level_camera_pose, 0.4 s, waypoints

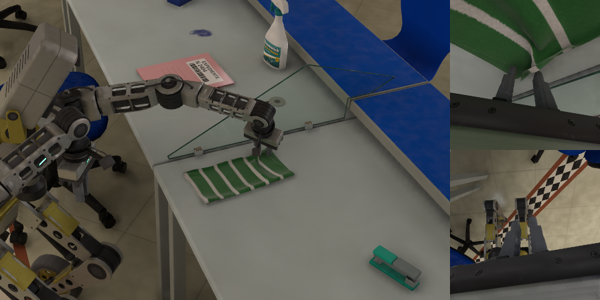R -299 1095 1162, 0 100 1, -23 1 -97, 15. L 169 1326 1629, 10 92 37, -88 -9 46, 28. Camera 1346, 2 63 77, 100 -4 0
R425774540500600501477501403015 L542831657510592537412491546028

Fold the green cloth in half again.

L542831657510592537412491546023
